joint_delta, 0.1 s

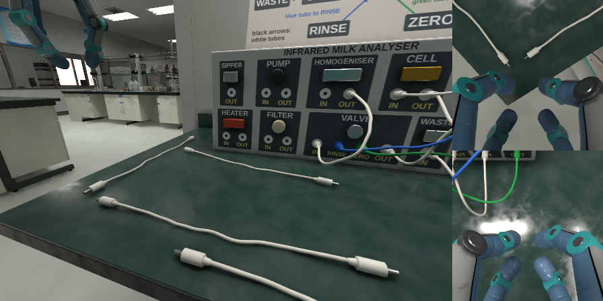R joints 80 102 -57 130 -95 70 9, 448 -368 230, 57 0 -82, -57 -71 -40, 22, tips 0 -18 123, 18 0 123, 0 18 123, -18 0 123. L joints 76 85 -40 125 -70 102 -18, 363 311 227, 8 -3 -100, 16 -99 4, 32, tips 0 22 123, 23 0 123, 0 -23 123, -23 0 123. Torso joints 339. Base. Head 19 19. Camera 166 30 191, 89 31 -32, 32 -95 0

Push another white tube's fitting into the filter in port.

R500500500500500500500501t500500500i500500500m500500500r500500500 L474503491485441460533492t500496500i496500500m500504500r504500500 B500500500
